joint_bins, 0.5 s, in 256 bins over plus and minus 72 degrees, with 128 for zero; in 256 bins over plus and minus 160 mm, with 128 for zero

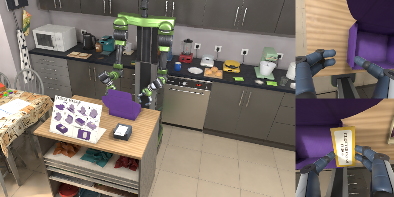R joints -1 13 103 42 -108 108, 533 -143 125, 1 -1 -100, 0 -100 1, 45, tips 0 -31 145, 12 31 146, -12 31 146. L joints 6 0 114 53 -97 90, 516 151 125, 33 -18 -93, -6 -98 17, 40, tips 0 29 129, 12 -28 131, -12 -28 130. Torso joints 728. Base. Camera 2192 637 1249, -82 -22 -52, -28 96 4

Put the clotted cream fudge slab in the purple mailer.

106 131 123 121 145 146 61 128 128 128 128 128 128 128 128 128 128 128 128 128 128 128 81 128 128 128 128 128 128 128 128 128 128 128 128 128
